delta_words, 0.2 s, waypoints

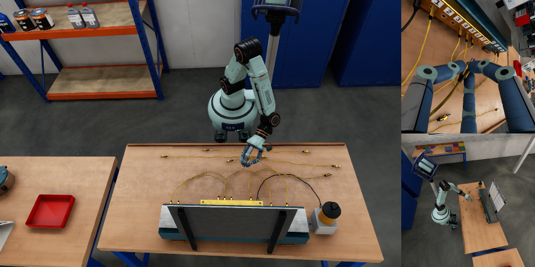R 112 1143 714, -54 49 -69, -83 -43 34, 8, tips 0 -13 146, 8 4 145, -11 9 146. Base. Camera 1310, -8 78 62, 100 10 0

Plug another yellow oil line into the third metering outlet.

R left 20 down 30 away 31 tipaway 1 cw 9 tipright 1 close 8t500504498i499500499m504495497
